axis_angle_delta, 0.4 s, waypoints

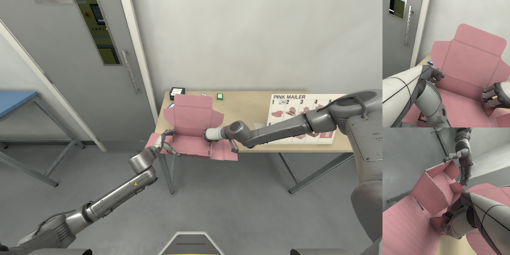R 627 -114 42, 50 -5 -86, 13 99 2, 0, tips 17 43 134, 26 56 136, 6 57 134, -11 57 131. L 577 77 77, 31 -78 -55, -95 -28 -13, 104, tips 7 22 127, 25 -125 127, 6 -124 128, -12 -126 123. Base. Head 0 45. Camera 135 0 637, 71 0 -71, 0 -100 0

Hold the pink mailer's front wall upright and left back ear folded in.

right position: -0.1 0.0 -0.5; rotation: 0.20 0.98 -0.05 0.5; thumb: 0.6 2.2 -0.9; index: -0.3 -1.3 -0.6; middle: 0.0 -0.4 -0.2; ring: 0.0 -0.5 -0.2
left position: 1.6 -2.1 -1.7; thumb: 0.0 -0.1 0.0; middle: 0.0 0.0 0.0; ring: 0.0 0.1 0.0
base: 0.0 0.0 0.0
